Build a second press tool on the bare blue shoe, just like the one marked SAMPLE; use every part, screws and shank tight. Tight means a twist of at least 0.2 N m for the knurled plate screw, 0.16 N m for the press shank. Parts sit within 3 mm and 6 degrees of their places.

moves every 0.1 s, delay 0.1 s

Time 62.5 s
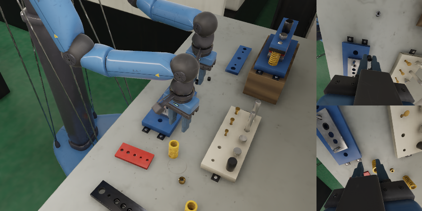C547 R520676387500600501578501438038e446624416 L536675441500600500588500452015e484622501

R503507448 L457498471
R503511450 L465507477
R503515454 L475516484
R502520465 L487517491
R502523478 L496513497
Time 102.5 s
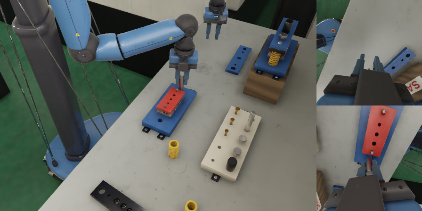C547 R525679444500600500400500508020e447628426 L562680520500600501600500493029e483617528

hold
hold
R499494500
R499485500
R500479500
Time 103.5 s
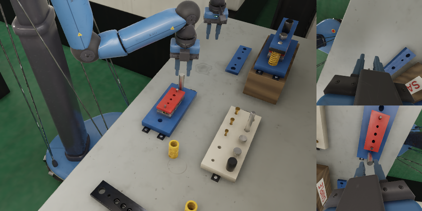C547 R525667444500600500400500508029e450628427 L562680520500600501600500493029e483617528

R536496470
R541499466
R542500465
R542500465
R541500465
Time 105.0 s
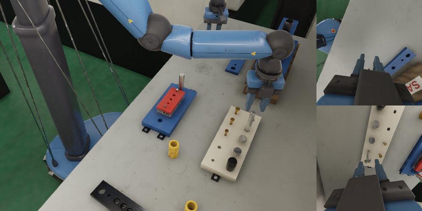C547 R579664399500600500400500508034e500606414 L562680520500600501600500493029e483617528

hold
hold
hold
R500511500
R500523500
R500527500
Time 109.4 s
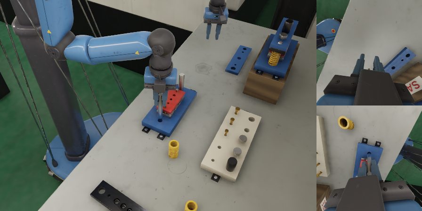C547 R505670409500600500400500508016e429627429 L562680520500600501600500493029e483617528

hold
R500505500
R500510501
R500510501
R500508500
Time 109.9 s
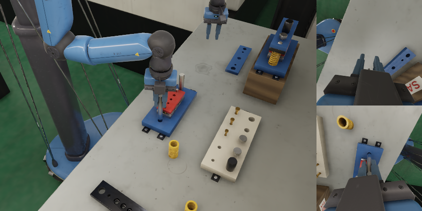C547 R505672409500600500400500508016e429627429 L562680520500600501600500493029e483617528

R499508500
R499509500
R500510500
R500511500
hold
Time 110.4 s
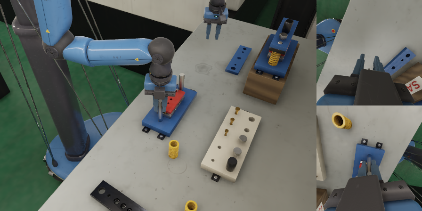C547 R505678409500600500400500508016e428627429 L562680520500600501600500493029e483617528

R500501500
hold
hold
R500502500500500500515
R500502500500500500509
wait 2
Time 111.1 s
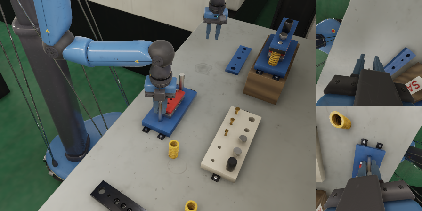C547 R505679409500600500400500508016e428627429 L562680520500600501600500493029e483617528

hold
hold
R500494500
R499485500
R499479500
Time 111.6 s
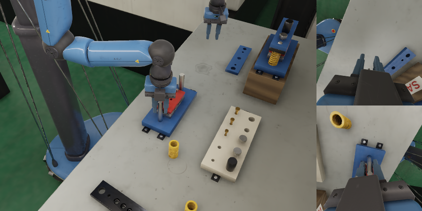C547 R505678409500600500400500508025e428627429 L562680520500600501600500493029e483617528

R500477500
R501477499
R501477498
R503483488500502500500
R508494471500505500500
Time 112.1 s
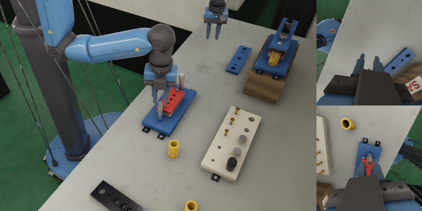C547 R506666408500600500400500508025e430627429 L562680520500600501600500493029e483617528

R511505458500508501500
R513512452500509501500
R514516449499509500500
R513517448499509500500
R513517449499509500500
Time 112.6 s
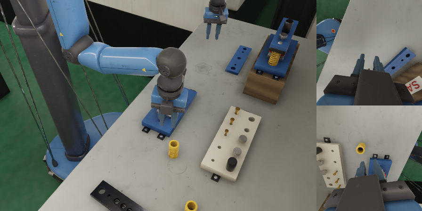C547 R512670384500600500403500523025e443628425 L562680520500600501600500493029e483617529

R513517449499508500500
R513517449499508500500
R514517449499509499500
R513516453499508499500
R511514460499507500500
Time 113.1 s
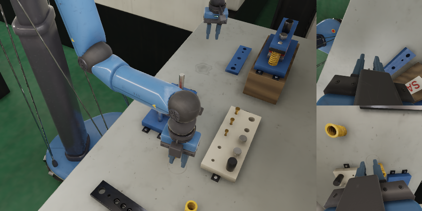C547 R519680356500600500408500538025e458626411 L562680520500600500600500493029e483617529

R508510470499505500500
R505506481499504500500
R503503490
hold
hold
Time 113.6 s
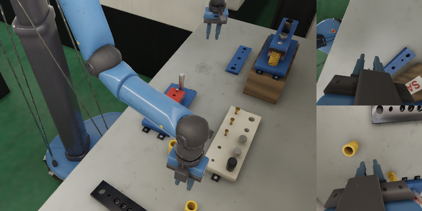C547 R522684344499600500411500545025e466622401 L562680520500600501600500493029e483617528

hold
hold
R500498500 L500497500
R500491500e500492500 L500491500e500492500
R499485500e500484500 L500486500e500484500
R499485500e500483500 L500485500e500483500
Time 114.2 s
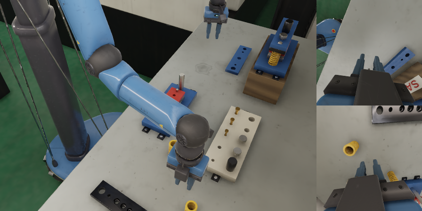C547 R522683344500600499411500545025e466620401 L562679520500600501600500493029e483616528

R499491500e500490500 L499491500e500490500
R500497500
hold
hold
hold
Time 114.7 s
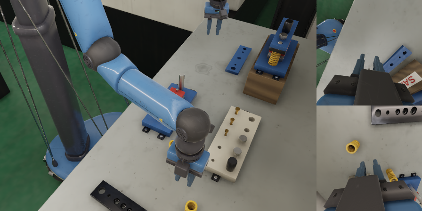C547 R522678344500600499411500545025e466616401 L562674520500600501600500493029e483611528

R500499498500500499525
R503499486
R506500473501500500500
R507500468501500500500
R507500469
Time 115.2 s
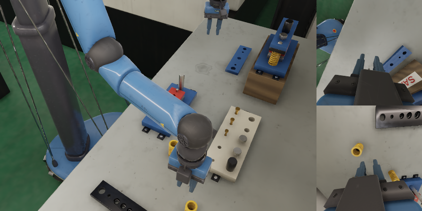C547 R523678340500600499411501545025e469613397 L562674520500600500600500493029e483611528

R505499478
R503499487
R501499495
hold
hold
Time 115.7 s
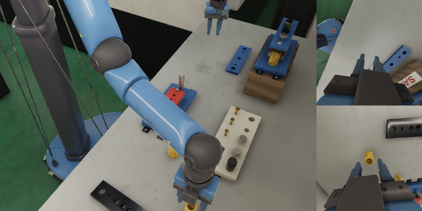C547 R526678328500600500411500545050e475608388 L562674520500600501600500493029e483611528

hold
hold
R500511500
R500521501
R500525501
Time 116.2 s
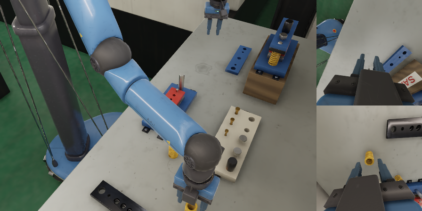C547 R526680328500600500411500545050e475607388 L562674520500600501600500493029e483611528

R500524500
R500519500
R500512500
R500505500
hold
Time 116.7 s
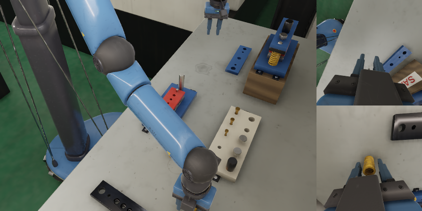C547 R526691328500600500411500545050e477605385 L562674520500600501600500493029e483611528

hold
R500500500500500500472
R500500500
hold
hold
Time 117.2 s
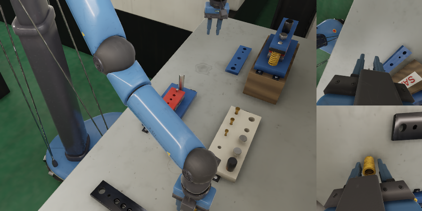C547 R526692328500600500411500545043e477605385 L562674520500600501600500493029e483611528

hold
hold
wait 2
R500483502
R500467508
R499464523
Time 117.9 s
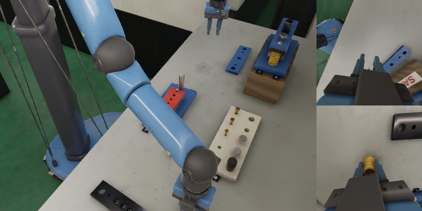C547 R526689328500600500411500545032e476606386 L562674520500600501600500493029e483611528

R498469539
R499477549
R499485553
R499489554
R499490555
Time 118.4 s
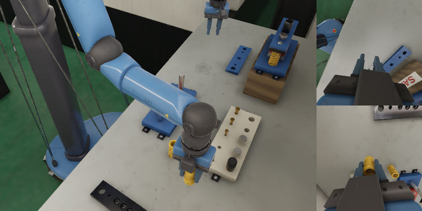C547 R526674349500600500411501545032e467616403 L562674520500600501600500493029e483611528

R499490555
R499490555
R499490555
R499490555
R499490555
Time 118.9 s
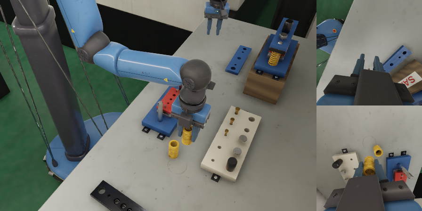C547 R526669378500600500411501545032e456621418 L562674520500600501600500493029e483611528

R499490555
R499490555
R499490555
R499490555
R499490555
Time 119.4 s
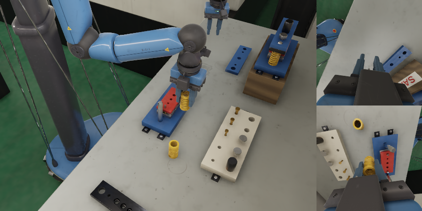C547 R525664408500600500411501545032e448622424 L562674520500600501600500493029e483611528

R499490555
R500491554
R500491547
R500493538
R499498526
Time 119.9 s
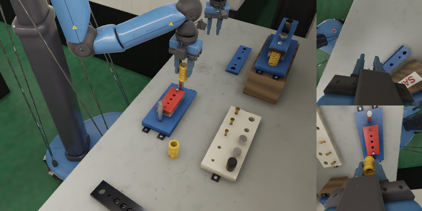C547 R525659436500600500411501545032e448622426 L562674520500600501600500493029e483611528

R499502515
R500502506
hold
hold
hold
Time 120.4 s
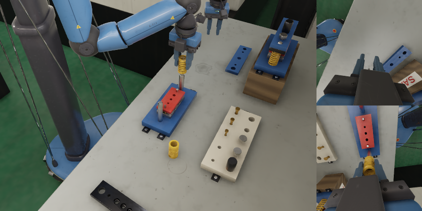C547 R525659444500600500411500545032e449622427 L562674520500600501600500493029e483611528

hold
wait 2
R500505500
R500510500
R499511500
R499510501
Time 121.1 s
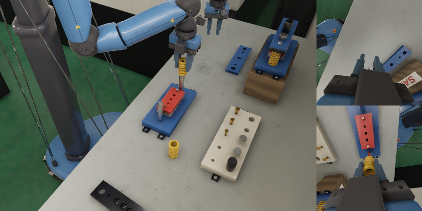C547 R525662444500600500411500545032e449622427 L562674520500600501600500493029e483611528

R500513501
R500517500
R500524500
R500529500
R500531500
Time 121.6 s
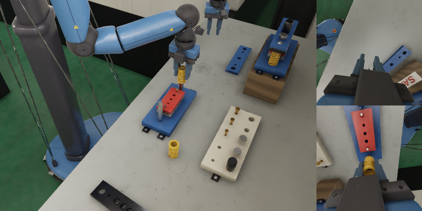C547 R525672444500600500411500545032e447622426 L562674520500600501600500493029e483611528

R500530500
R500524500
R499516500
R499508500
hold
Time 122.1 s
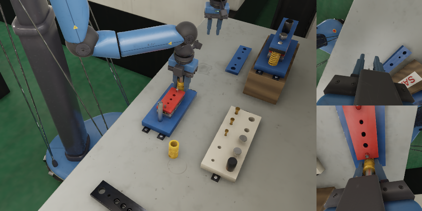C547 R525685444500600500411500545032e447622426 L562674520500600501600500493029e483611528

hold
R500500500500500500514
R500498500500500500509 L500500497499499500500
R500484500 L499500483499495500500
R500467500 L498500466500489500500
R499452500 L497500453500485500500
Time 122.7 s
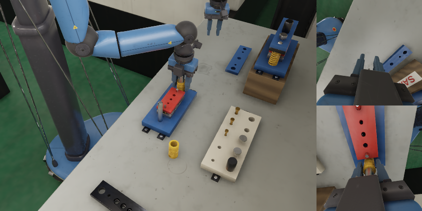C547 R525683444500600500411500545046e447622426 L562675517500600500600500496029e483611528

R501446499500497501500 L496500447500484499500
R508456496499481501500 L496500452500485500500
R515471493499464501500 L497501460500488500500
R520491492500453501500 L499500473500492500500
R522508492500448500500 L499500484499495500500
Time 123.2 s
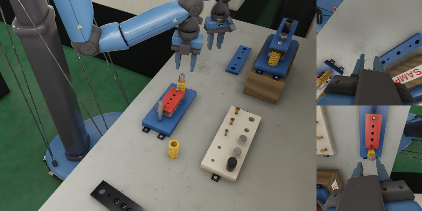C547 R528660443500600500402500519041e452622427 L560675492500600500597500523029e485609518

R523516492500447500500 L500500493499497500500
R522516492500446500500
R522516491500446500500
R522516491500447500500
R521515491500448500500
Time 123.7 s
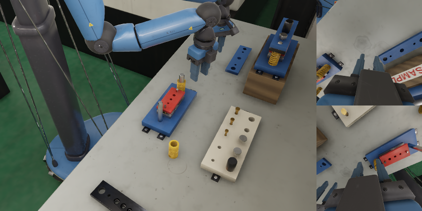C547 R540667438500600500432500427041e462620428 L560675488500600500596500528029e486608516

R520515492500451499500 L500500500
R517513493500459499500
R513510494500467500500
R508508497500478500500
R504507499500489499500
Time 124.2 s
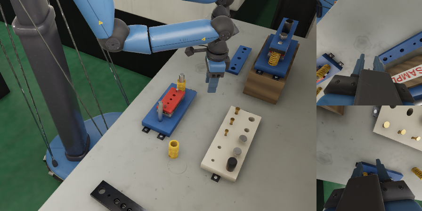C547 R550675434499600500508500400041e471618428 L560675488500600500596500528029e485608516

R501505499500496499500
hold
R500499500500500500500
hold
hold
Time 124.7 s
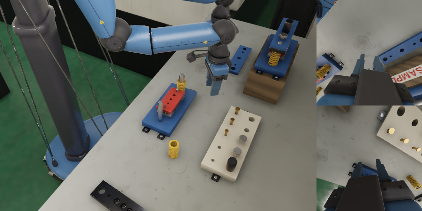C547 R551677433500600500518500402041e472617427 L560675488500600500596500528029e485608516

B500500494
B500499484
B500498473
B500497463
B499497452
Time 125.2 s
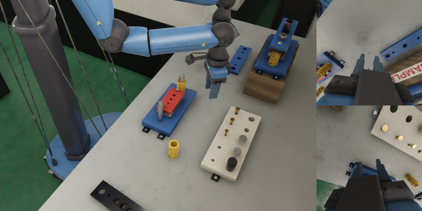C547 R549677428500600500514500401041e469617425 L560675481500600500597500523029e487608513

B499497443
R499500500 B499496436
L499499500 B499496431
B499496426
B499496423
